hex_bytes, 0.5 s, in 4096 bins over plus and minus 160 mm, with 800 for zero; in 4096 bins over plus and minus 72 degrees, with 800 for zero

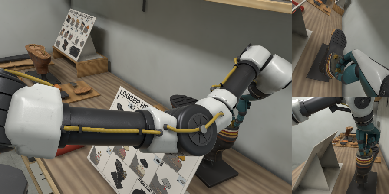R 292 420 714, 0 100 0, -28 1 96, 13, tips 15 30 125, 24 58 126, 6 59 126, -10 41 66, -22 39 59. Base. Camera 658, 2 44 90, 100 -4 0

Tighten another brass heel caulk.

8027EF8037FD809B8AFFF80A8677D87F97C77F28017CB7E48017FE7B680980D7C5800800800
